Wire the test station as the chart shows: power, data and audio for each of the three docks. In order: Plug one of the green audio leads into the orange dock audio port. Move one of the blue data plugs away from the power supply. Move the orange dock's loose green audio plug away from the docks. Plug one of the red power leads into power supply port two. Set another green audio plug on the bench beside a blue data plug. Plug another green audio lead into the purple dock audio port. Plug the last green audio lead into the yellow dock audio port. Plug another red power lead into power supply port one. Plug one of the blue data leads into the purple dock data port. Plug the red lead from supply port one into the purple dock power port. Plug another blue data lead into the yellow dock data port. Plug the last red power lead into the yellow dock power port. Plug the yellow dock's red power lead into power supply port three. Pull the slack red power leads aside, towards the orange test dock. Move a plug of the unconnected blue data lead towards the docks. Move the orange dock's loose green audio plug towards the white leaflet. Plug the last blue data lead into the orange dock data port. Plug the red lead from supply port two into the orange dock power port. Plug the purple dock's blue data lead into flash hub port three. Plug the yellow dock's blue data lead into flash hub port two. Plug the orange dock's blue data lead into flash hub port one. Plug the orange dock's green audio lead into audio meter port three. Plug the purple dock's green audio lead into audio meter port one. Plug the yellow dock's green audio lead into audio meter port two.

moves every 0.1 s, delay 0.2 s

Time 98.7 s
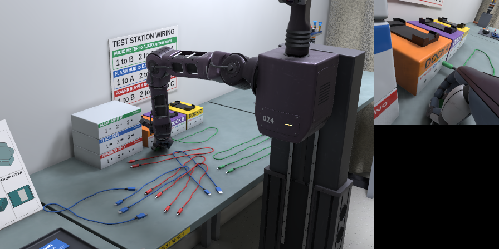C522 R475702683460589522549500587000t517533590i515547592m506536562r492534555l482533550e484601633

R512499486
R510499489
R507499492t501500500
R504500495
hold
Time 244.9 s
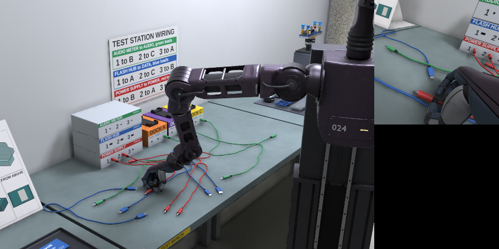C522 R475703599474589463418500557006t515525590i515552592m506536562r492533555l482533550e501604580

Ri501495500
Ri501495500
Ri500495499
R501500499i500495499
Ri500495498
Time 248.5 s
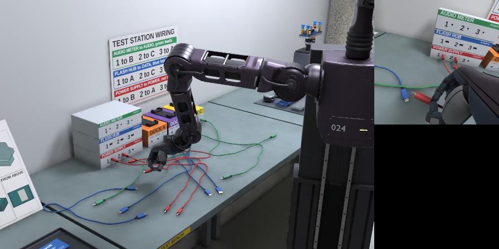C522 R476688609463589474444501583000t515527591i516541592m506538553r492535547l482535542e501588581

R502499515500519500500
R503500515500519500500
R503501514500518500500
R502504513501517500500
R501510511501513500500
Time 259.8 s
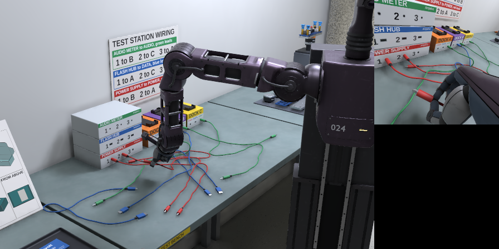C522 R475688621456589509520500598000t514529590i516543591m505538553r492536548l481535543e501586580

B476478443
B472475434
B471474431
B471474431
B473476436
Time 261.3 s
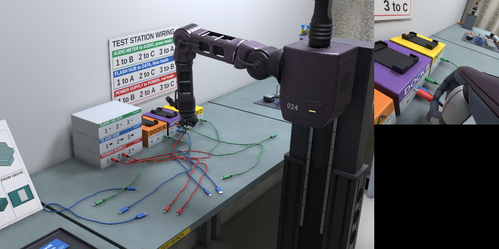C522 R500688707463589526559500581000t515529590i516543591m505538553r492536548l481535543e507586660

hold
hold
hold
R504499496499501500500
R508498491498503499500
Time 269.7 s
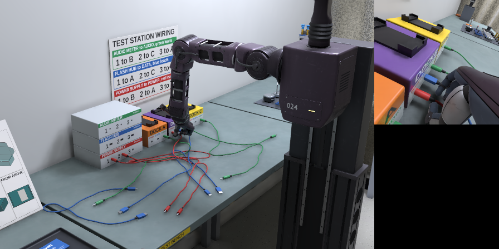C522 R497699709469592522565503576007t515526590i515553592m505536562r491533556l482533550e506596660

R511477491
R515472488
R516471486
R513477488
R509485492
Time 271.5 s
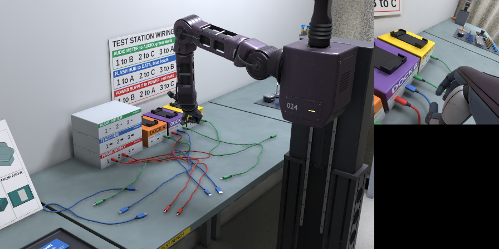C522 R504683702469592522564503577006t515526590i515554591m505537562r491533556l482533550e507578658

B477543555
B473550563
B471554568
B471554568
B472551566
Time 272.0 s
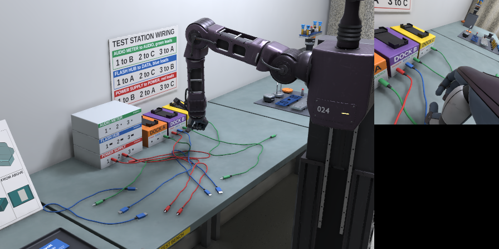C522 R510683679465592517550503586006t515526590i515554591m505537562r491533556l482533550e520578636

R500501500 B475546560
B480538548
B486529536
B492516520
hold
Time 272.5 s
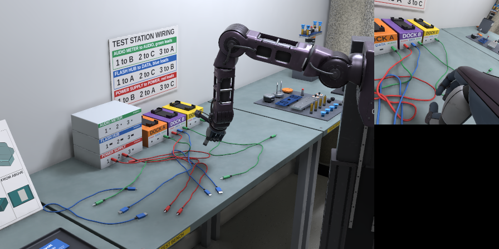C522 R524683651462592508529503596006t515526590i515554591m505537562r491533556l482533550e543579611

hold
hold
hold
hold
hold
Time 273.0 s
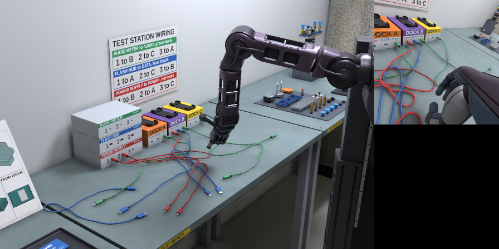C522 R525684647462592507526503597006t515526590i515554591m505537562r491533556l482533550e547579608

hold
hold
R501500498500498500500t500499500
R501499496500496500500t500498500i500501500
R501499494500492501500
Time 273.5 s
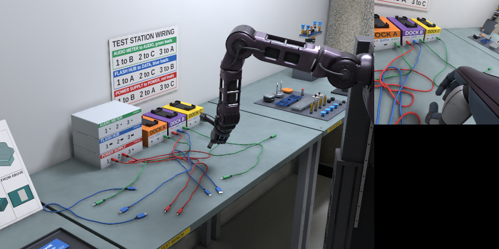C522 R526683647462592507526503597006t515526590i515554591m505537562r491533556l482533550e547578608

R500499492500489501500t500498500i500502500
R500500490501485500500
R499500488501483500500t500498500
R499500486500481501500
R499500486500481501500
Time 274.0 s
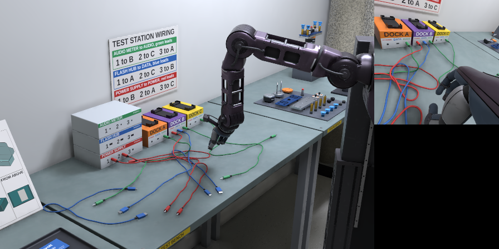C522 R526683644461592501510503599010t514524590i515555591m505537562r491533556l482533550e547578609

R499500486500480501500
R499501486500480501500
R499500487500481501500
R499500486500481501500
R499500486500480501500
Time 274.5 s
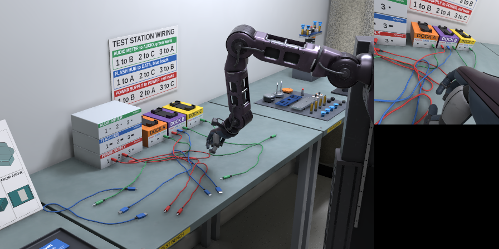C522 R525684636462592488476503597011t514522590i515556591m505537562r491533556l482533550e547579610

R499500486500480501500
R499500486500480501500
R499500486499481501500
R499500487499481501500e501503505
R498500487500481501500
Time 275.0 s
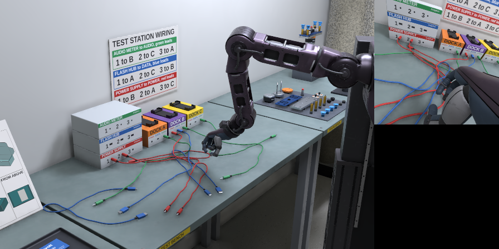C522 R524684629467591476444502583011t514522590i515556591m505537562r491533556l482533550e547580610

R498500487500481501500
R498500486500480500500
R498500485500480500500
R498500486499481501500
R499500486499481501500
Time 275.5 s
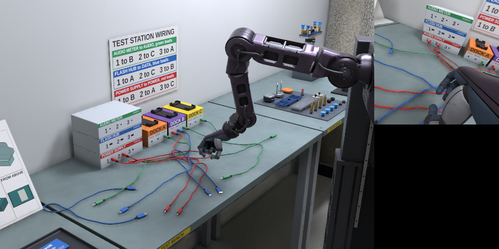C522 R523684623475591466421502562011t514522590i515556591m505537562r491533556l482533550e547581611

R498500487499481501500
R498500486500480500500
R498500486500480500500
R498500485499481501500
R498500485499481501500
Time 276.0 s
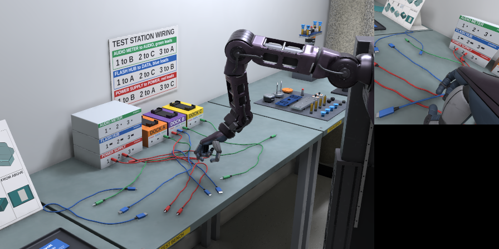C522 R522685616488590459405501531011t514522590i515556591m505537562r491533556l482533550e547583611

R498500485499480500500
R498500486499480500500
R498500486499481500500
R498500486499481500500
R498501486500481500500
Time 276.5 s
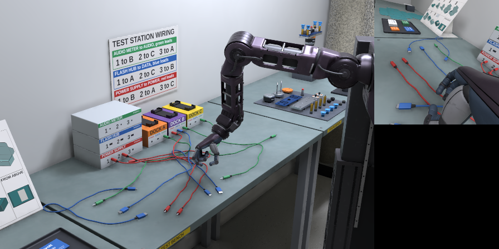C522 R521685608504590456400501492011t514522590i515556591m505537562r491533556l482533550e546584610

R498503486500483501500
R499508488499485501500
R499513491499488500500
R499517494500493500500
R500518496500496500500
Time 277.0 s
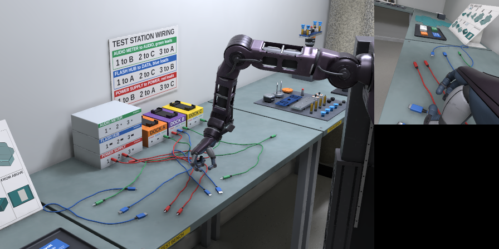C522 R520687602517589459408500462011t514522590i515556591m505537562r491533556l482533550e546588610

R501515497
R502510499
R501505499
hold
hold
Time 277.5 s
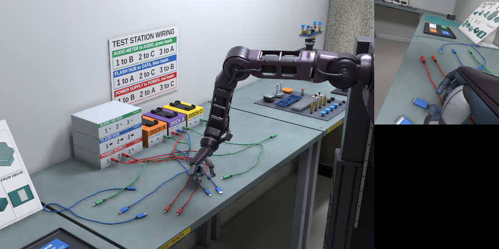C522 R520695600521589459411500455011t514522590i515556591m505537562r491533556l482533550e545596610

hold
R501502497500499500500
R502505494500498500500
R503510490500497500500
R503513489500497500500
R502514491
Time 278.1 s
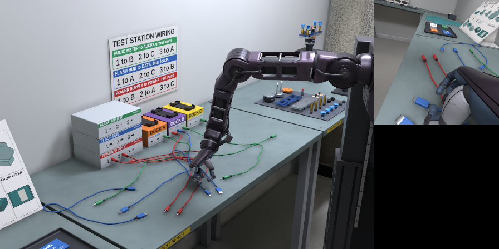C522 R520696599521589460411500454011t514522590i515556591m505537562r491533556l482533550e545597610

R502513495500499501500
R502509497
R501506499
hold
hold
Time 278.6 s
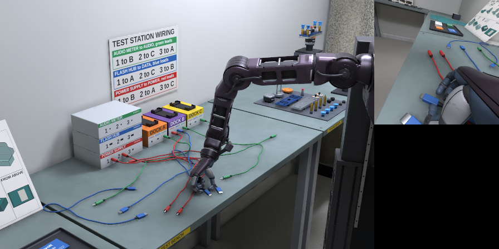C522 R520703596522589460413500451011t514522590i515556591m505537562r491533556l482533550e546603609

Ri499501500
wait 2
Rt499505501i500496501
R501500499
Ri501495500
Ri501495500
Ri501495500
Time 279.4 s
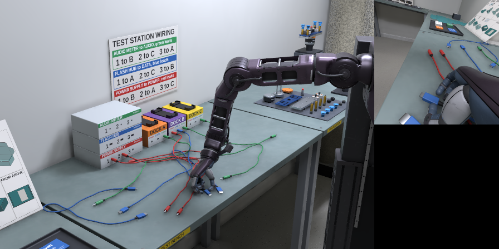C522 R520703596522589460413500451008t515524591i515554592m505537562r491533556l482533550e546604609

Rt499498499i500495500
R500500498i500495500
Rt500501499i500498499
Rt500505499i500498498m500500498r500500498l501500498
Rt501507498i501498498m500500497
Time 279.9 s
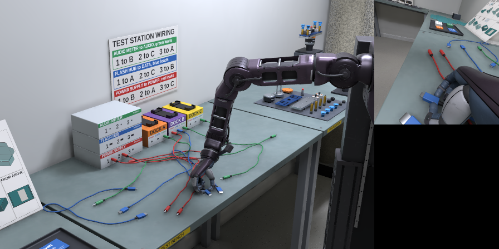C522 R520703596522589460413500451005t515524590i515547592m505536562r491533556l482533550e546604609

Ri501497498r500500497
Rt500503499i500497499m500500497l500500498
Ri500497499m500500497r500500498l500500498
Rr500501498
Rl500501499
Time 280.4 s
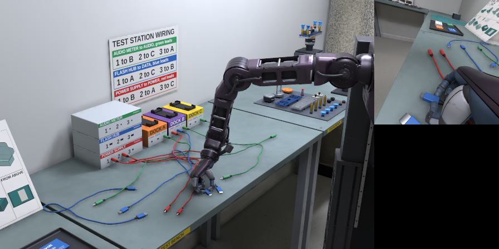C522 R520703596522589460413500451003t515527590i516548591m505537559r491533553l482533548e546604609

Rt500503499i501496498
R501498500t500504499r500501499
R501495500m500501499r500501498l500500499
R501488499
R501481499m500500499
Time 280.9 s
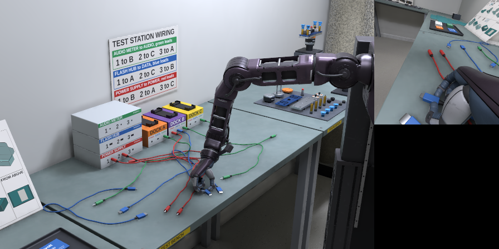C522 R520703596522589460413500451003t514527590i516547592m505537557r492535551l482534546e546604609

R501473499m500500499
R501470499
R501475499i501495498l500501499
R501483499t501505498i501494497m500500499r500501499
R501491499t501504498i500495498m500500498r500501498
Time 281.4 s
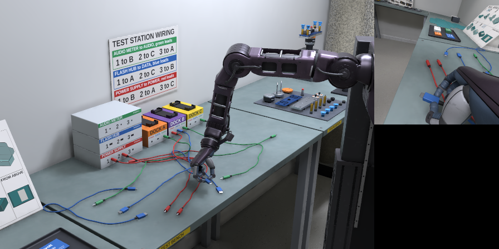C522 R520691596522589460413499451003t514527590i516547592m505537555r492535549l482534545e545593610

Ri500496498m500500499
hold
Rm500500501r500500501
hold
R501499500500501500500
R501499501501504500500
R502499504501508500500
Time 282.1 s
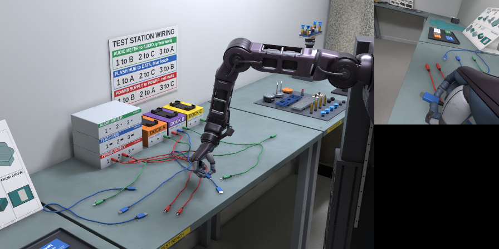C522 R520688596522589460413500451003t515527590i515547592m505537554r492536549l482535544e546589610

R503499506500513500500
R503499508500516500500
R502498509501518500500
R502498509501519500500
R503498509500519501500
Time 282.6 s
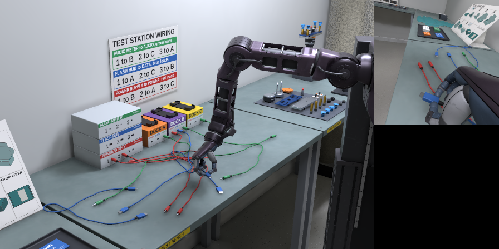C522 R521688598515589457406500466003t515527590i515547592m505537555r492536549l482535544e546587610

R503498508500519501500
R503498508501519500500
R503499509501519500500
R503499509501519500500
R503499508501519500500
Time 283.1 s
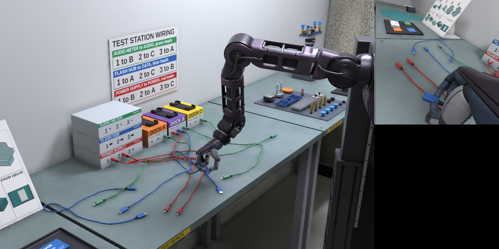C522 R521687603500590456400500500003t515527590i515547592m505537555r492536549l482535544e546585610

R503498508500519500500
R502498508500519500500
R502498509501519500500
R503499508501519500500
R503498508501519500500
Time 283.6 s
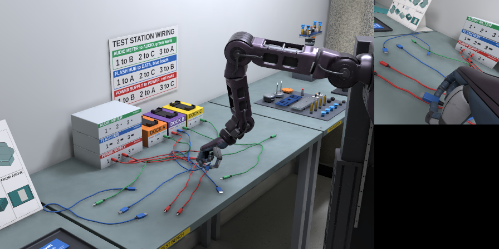C522 R522687608485590459406500533003t515527590i515547592m505537555r492536549l482535544e546584610

R503498508501519500500
R503499508500519500500
R502499508500519500500
R502498508501519500500
R502498508501519500500e501498503
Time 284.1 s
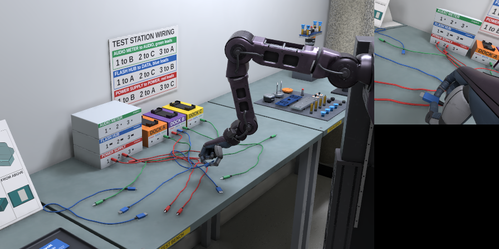C522 R522686613472590467422499563003t515527590i515547592m505537555r492536549l482535544e546583610

R503498508501519500500
R502498508500519500500
R502498508500519499500
R501498507501519499500
R502498508501519500500
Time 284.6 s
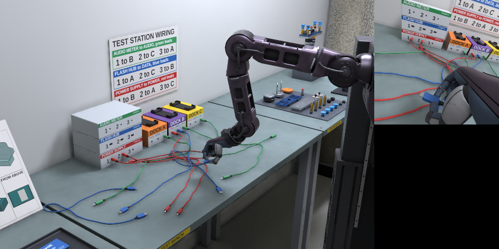C522 R523685618463590478448499585003t515527590i515547592m505537555r492536549l482535544e547582610

R502499508501519500500
R502499508500519500500
R501498508500519500500
R501498508500519500500
R502498508501519499500
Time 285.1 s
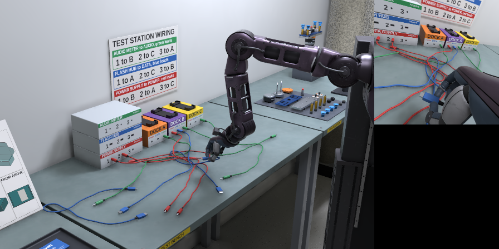C522 R523685623459591492480499598003t515527590i515547592m505537555r492536549l482535544e547581610

R502498507501519499500
R501498507500519500500
R501499508500519500500
R502499508500519499500
R502498508500519499500
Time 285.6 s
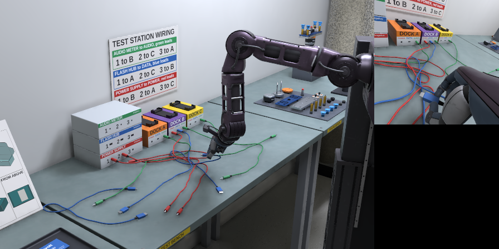C522 R523684628459591507514499599003t515527590i515547592m505537555r492536549l482535544e547581609

R501498508500519500500
R501498508500519500500
R501498508500518500500
R501498508501518499500
R501499506501515499500
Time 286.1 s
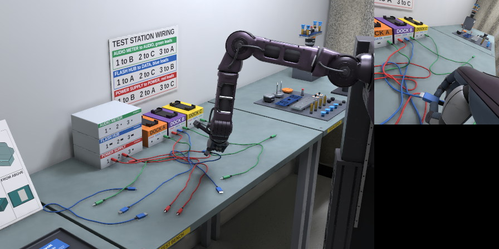C522 R524684633464591520546499589003t515527590i515547592m505537555r492536549l482535544e547581609

R501499504500510500500
R501499502500506500500
hold
hold
hold
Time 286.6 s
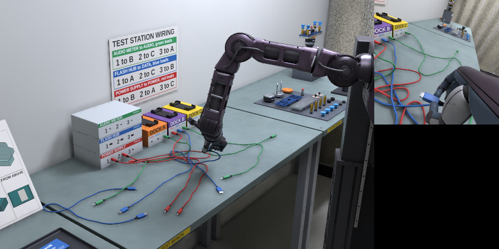C522 R524683636470592527565498576003t515527590i515547592m505537555r492536549l482535544e546583610

B500498497
B501494488
B503488476
B505481463
B505475452
